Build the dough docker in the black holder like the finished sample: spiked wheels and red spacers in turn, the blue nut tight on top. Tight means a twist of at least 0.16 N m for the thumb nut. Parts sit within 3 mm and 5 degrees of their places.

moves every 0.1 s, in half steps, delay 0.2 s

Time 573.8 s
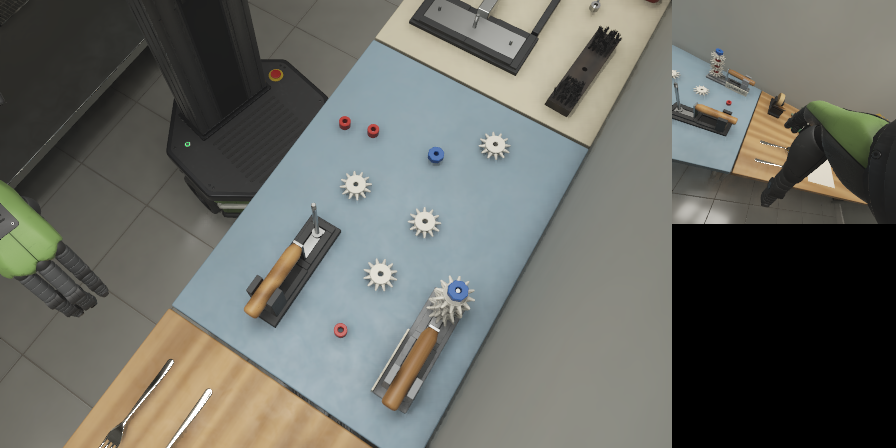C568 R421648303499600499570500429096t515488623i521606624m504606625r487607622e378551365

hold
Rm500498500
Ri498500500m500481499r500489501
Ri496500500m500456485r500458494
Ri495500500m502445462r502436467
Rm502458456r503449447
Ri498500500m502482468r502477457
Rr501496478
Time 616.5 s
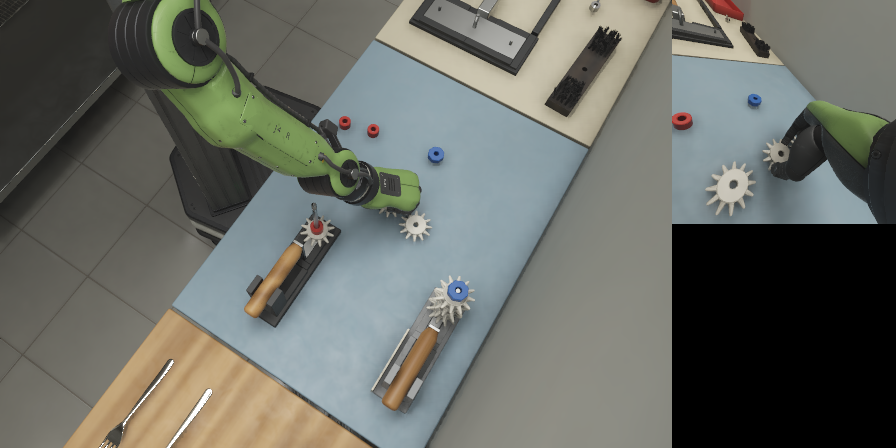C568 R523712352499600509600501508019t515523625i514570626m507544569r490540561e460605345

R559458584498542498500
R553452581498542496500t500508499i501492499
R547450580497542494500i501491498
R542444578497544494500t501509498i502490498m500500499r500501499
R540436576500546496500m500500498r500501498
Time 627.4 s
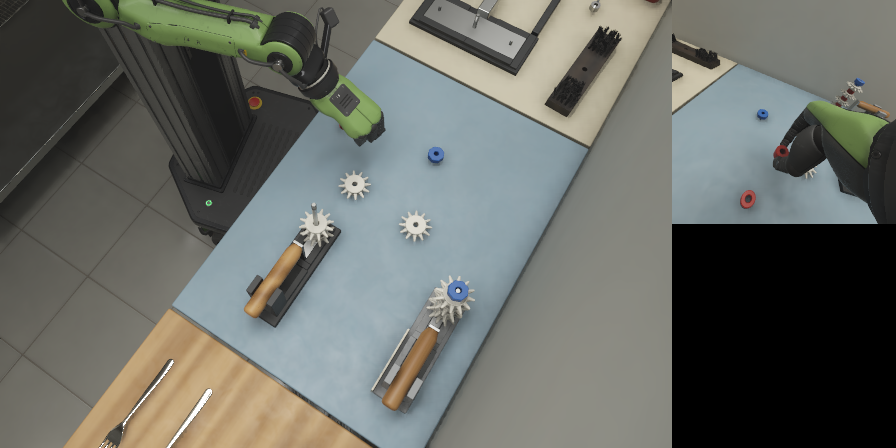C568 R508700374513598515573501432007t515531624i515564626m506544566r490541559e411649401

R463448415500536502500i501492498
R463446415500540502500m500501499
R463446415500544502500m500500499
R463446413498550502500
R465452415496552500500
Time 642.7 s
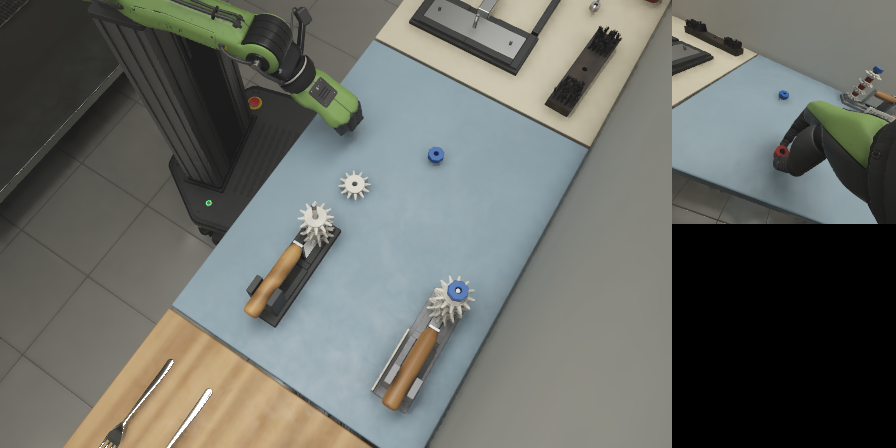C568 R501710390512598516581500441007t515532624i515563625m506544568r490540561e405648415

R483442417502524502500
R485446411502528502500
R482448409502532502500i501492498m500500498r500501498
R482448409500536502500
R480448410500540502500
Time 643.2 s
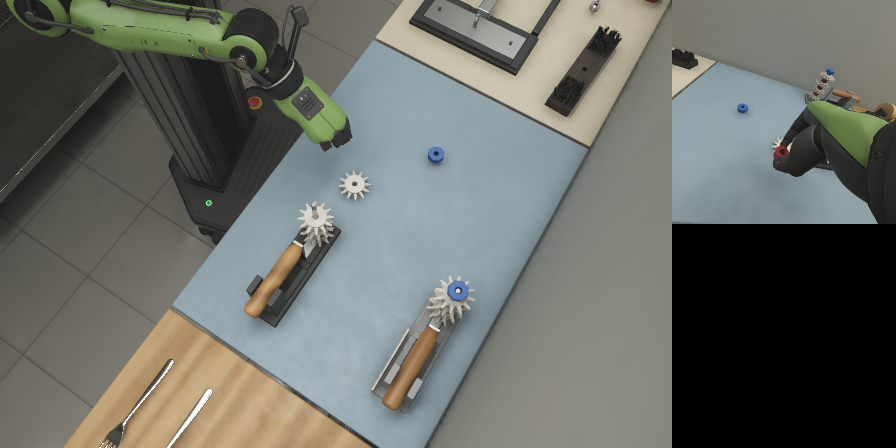C568 R496694368515598515564502423007t515531624i515563626m506544565r490541558e399643391

R481446412498544500500
R480448410498550500500
R479452412496552500500
R484472425496544500500
R490492441496534500500
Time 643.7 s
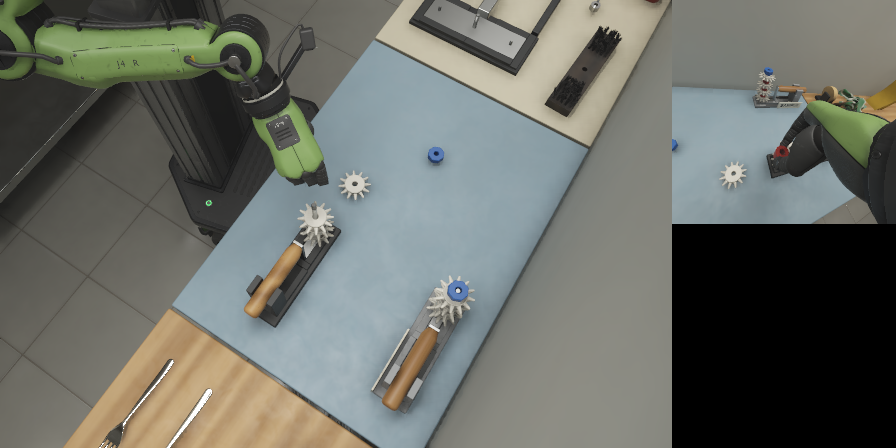C568 R490680344520598507526502404007t515532624i515563626m506544564r490542557e398632366

R492500467498520500500
R497500488
hold
hold
R506504497498498502500
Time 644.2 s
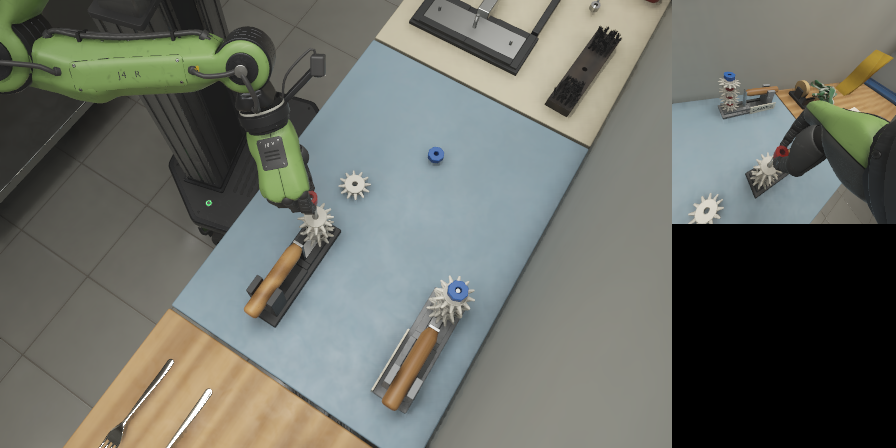C568 R489680336520598503510500401007t515532624i515563626m506544564r490542557e400630363

R510508495500496502500
R508506497
hold
hold
hold
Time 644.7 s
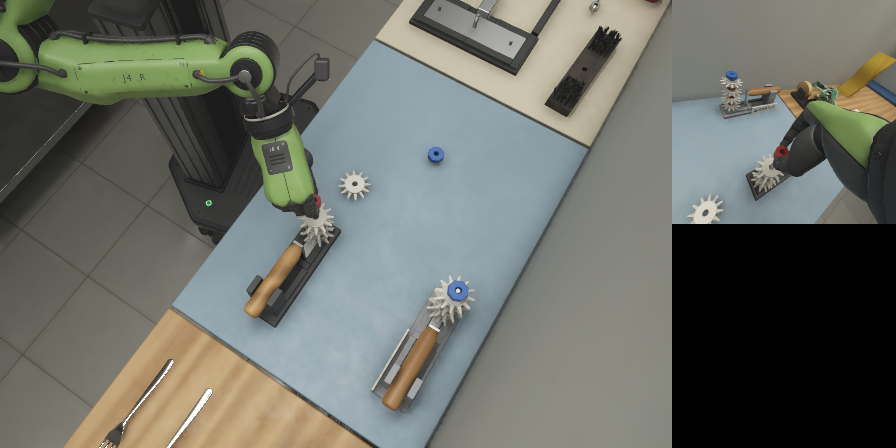C568 R490681335519598503512500401007t515532624i515563626m506544564r490542557e402631363

R498502502500498498500
R500504502500494500500
R500512502500492500500
R502522500500490500500
R502532498500486500500
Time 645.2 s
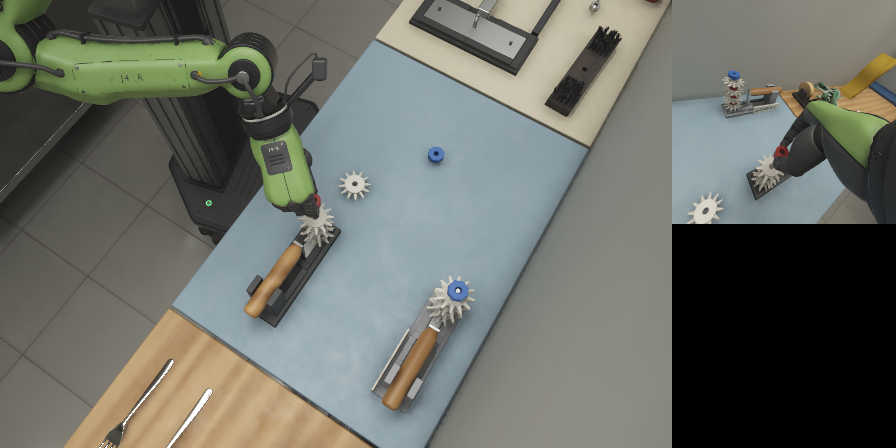C568 R490683336520598504516500401007t515532624i515563626m506544564r490542557e401631363

R502540500500484500500
R500542500500484500500
R502536500500486500500
R500520500500490500500
R500506500500496498500
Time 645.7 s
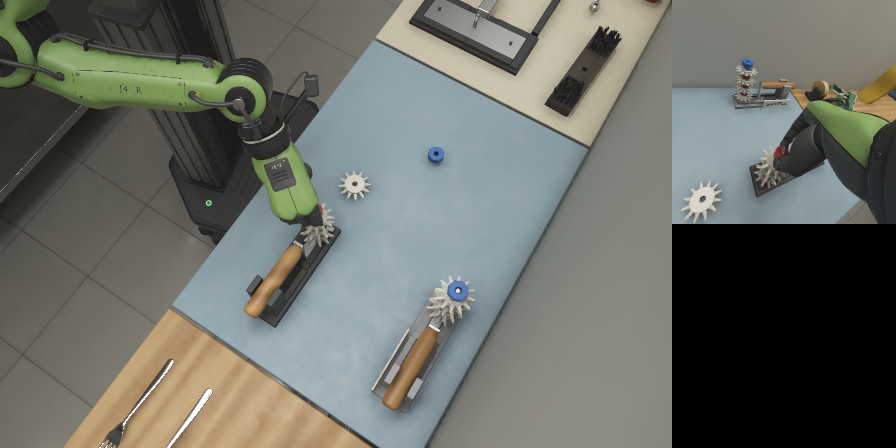C568 R490692336519598506529500404007t515532624i515563626m506544564r490542557e400633367

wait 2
R500498500t501506498i501493498
Rt500502500i500498500
R500498500t500499500i500501500
Rt500498500i500502500
Rt500497500i500503500
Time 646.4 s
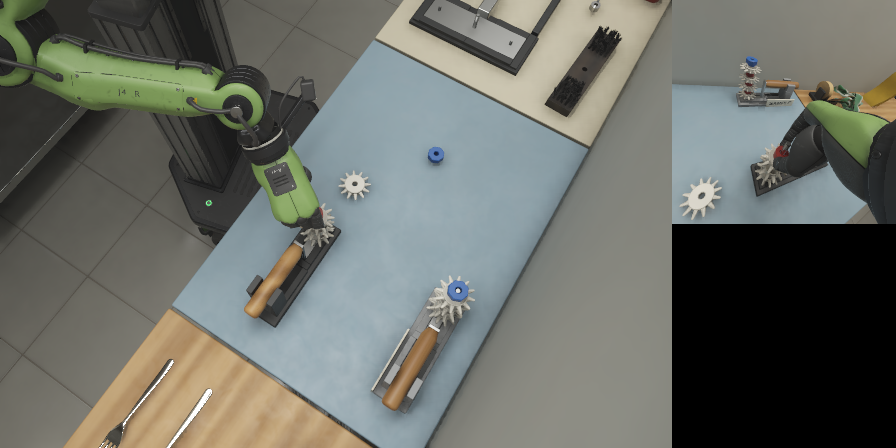C568 R490693336519598506531500405008t515530625i515563626m506544564r490542557e399633367

Rt500496500i499504500
Rt500492500i500508500m500499504r500499504
Rt500494500m500500504r500499505
Ri500504500m500500504r500499506
Rm500500506r500499505
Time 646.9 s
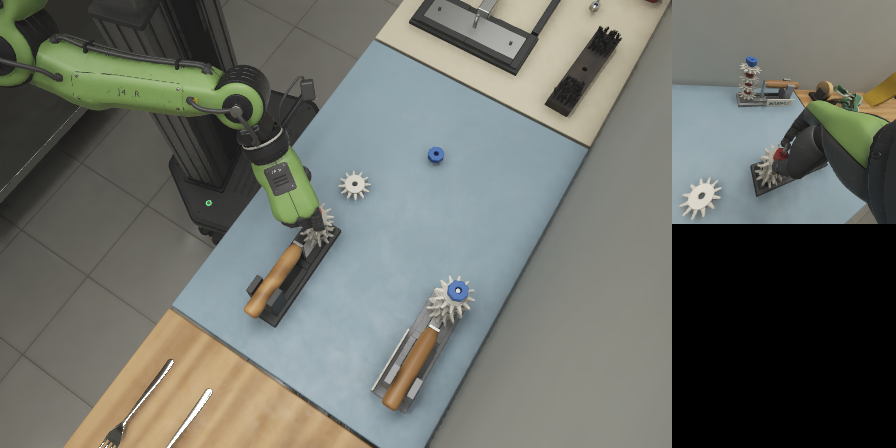C568 R490693336519598506531500405018t515524625i515570626m506543566r490541559e399632367

Rm500500506
Rm500500502r500500502
Rm500500502r500500501
Rr500500501
Rm500500502
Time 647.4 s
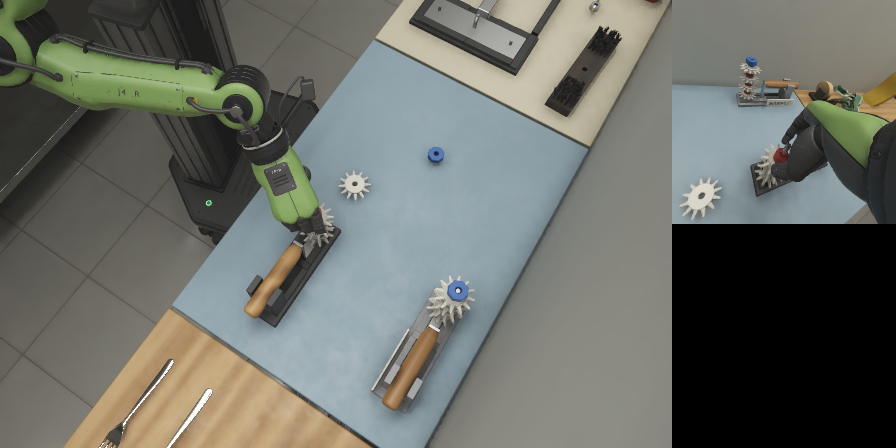C568 R490693336519598506531500405021t515522625i515573626m506543574r490540566e399632367

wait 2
R500468502498506500500
R503442506496506500500t500497500i500502500
R514446521494496503500t500489500i500510500
R526468541496484504500
R536504557499470506500
R541538566499460508500
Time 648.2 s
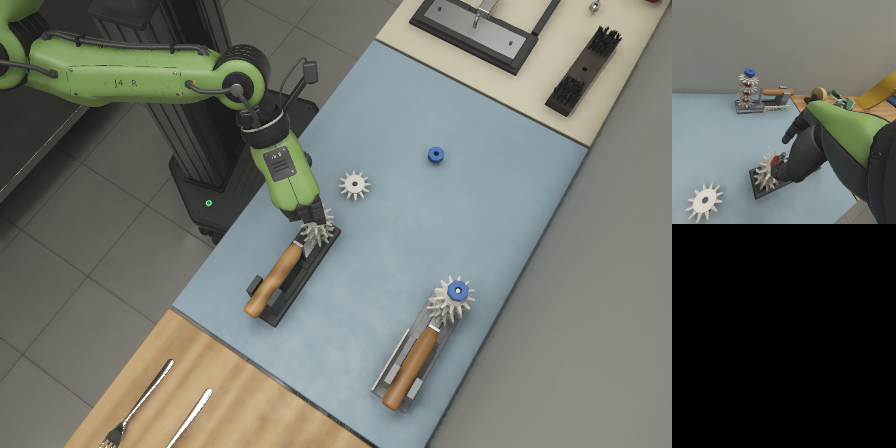C568 R492683338518598504531498405030t515516625i515578626m506543574r490540566e400632366

R543558568499458508500
R543564562499460506500
R536574553498464504500
R525582542498472502500
R515576527498482502500
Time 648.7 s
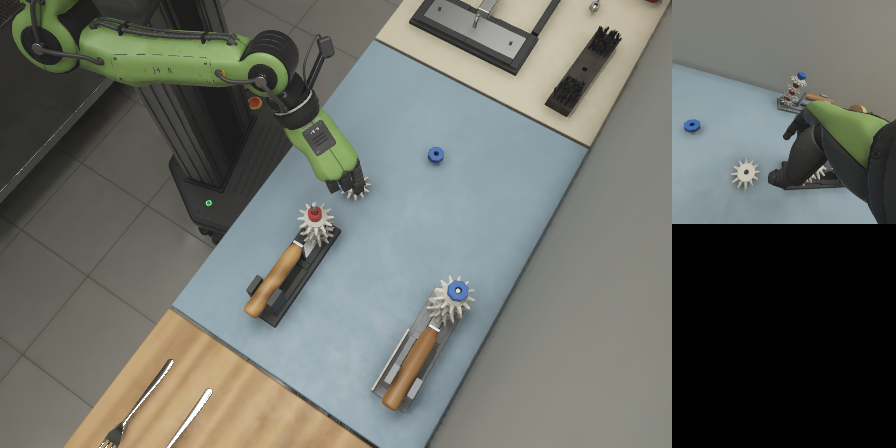C568 R504698356509599508565500424037t514511625i515582626m506543574r490540566e410646385

R505560514500490500500
R503534506
R500512502500498500500
hold
hold
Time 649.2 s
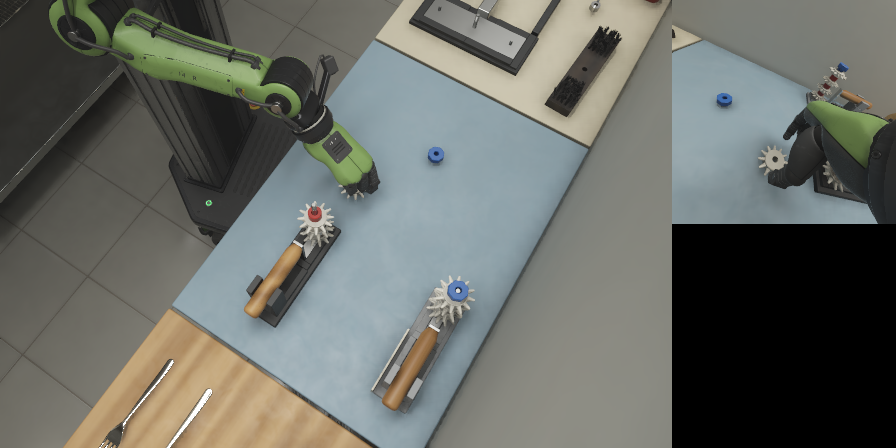C568 R506711360507599508572500431037t514511625i515582626m506543574r490540566e414649392

R498514500
R498528498
R500530498500498500500
R500524498t500506500i500497500
R500516498t500514500i500489500
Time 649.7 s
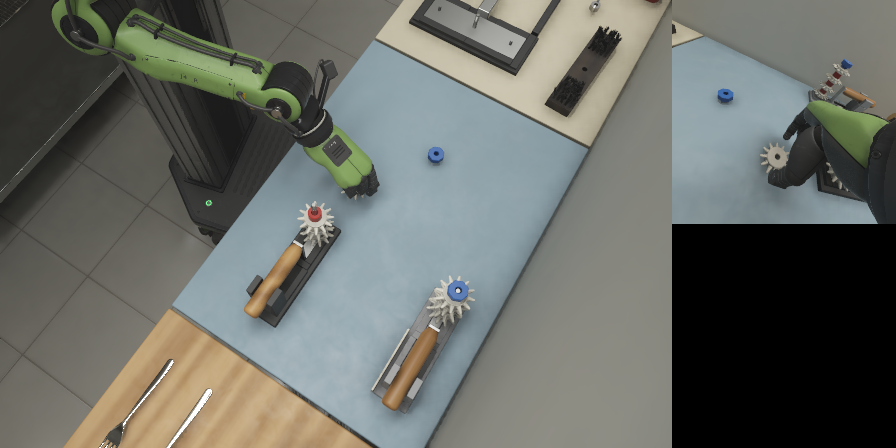C568 R506715360507599508573501431037t514511625i515582626m506543574r490540566e415649392

R500508498
Rt500512500i500487500
R500500500t501511499i501486499
Rt500512499i500490499
Rt501507499i501489499
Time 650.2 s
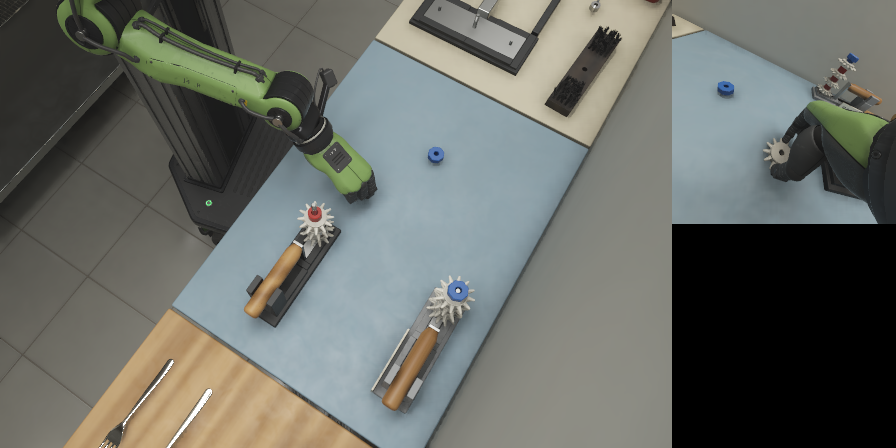C568 R506717360507599508573500432021t514522625i515573627m506543574r490540566e416650393

Rt501504499i501492499
R498500498t501509497i502488497m500500498r500500498
R498492498i502488497m500500497r500500497
R498466496500504500500t500511498i501488497m500500497
R495436492500508500500t501511498m500500497r500500497
R488420481502516500500m500500497r500500497
